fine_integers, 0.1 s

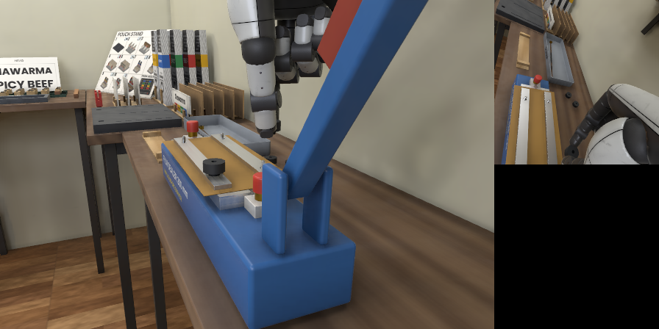R 587 -149 133, 2 0 -100, 57 82 1, 7, tips 22 46 176, 22 84 178, 10 63 89, -14 61 80, -32 59 73. Base. Camera 411 -507 205, 37 88 -31, 92 -39 0
58694,-14871,13347,9299,29858,108,658,2156,4597,17605,2223,8427,17778,964,6343,8937,-1400,6099,7986,-3159,5888,7259,0,0,0

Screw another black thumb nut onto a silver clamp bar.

57589,-16234,13260,7502,30541,-55,0,2180,5399,17401,2337,7611,17595,951,6366,8977,-1425,6055,8014,-3116,5888,7254,0,-6,-2
